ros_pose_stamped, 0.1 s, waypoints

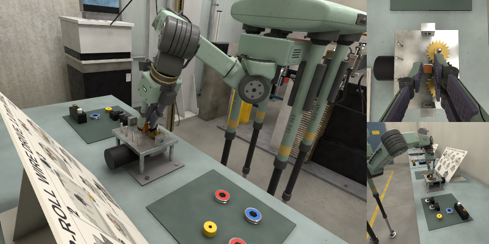R 671 -16 127, 2 -42 -90, -100 -6 0, 17. Base. Camera 958 459 390, -60 -68 -43, -77 63 9
pose: {position: {x: 0.6711, y: -0.0156, z: 0.1269}, orientation: {x: 0.710, y: -0.670, z: 0.157, w: 0.151}}
gripper: {position: 0.0174}
base: {forward: 0.0000, left: 0.0000, turn_left: 0.000}

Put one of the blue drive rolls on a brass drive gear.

pose: {position: {x: 0.6740, y: -0.0382, z: 0.1546}, orientation: {x: 0.730, y: -0.651, z: 0.172, w: 0.118}}
base: {forward: 0.0004, left: -0.0002, turn_left: 0.000}
